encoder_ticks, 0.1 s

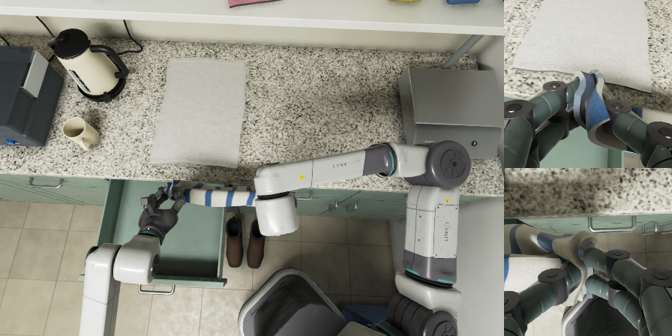R joints 122 52 -94 112 -90 108 11, 475 -240 1097, 17 -31 -93, -70 -70 11, 0, tips 0 -13 145, 12 4 146, -12 5 145. L joints 83 30 -60 87 -110 59 -76, 688 -28 1096, 55 -57 -61, -65 -75 12, 0, tips 0 9 146, 12 -7 148, -12 -5 147. Torso joints 228. Camera 414 -78 1854, 22 -21 -95, -67 -74 1
3432,2635,975,3318,1022,3277,2168,0,0,-13,145,12,4,146,-12,5,145,2988,2386,1370,3042,794,2714,1185,0,0,9,146,12,-7,148,-12,-5,147,228

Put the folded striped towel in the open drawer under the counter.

3434,2542,942,3218,1019,3239,2162,0,0,10,133,12,-13,137,-12,-10,138,3000,2381,1375,2943,835,2723,1052,0,0,-17,132,12,14,137,-12,14,137,227
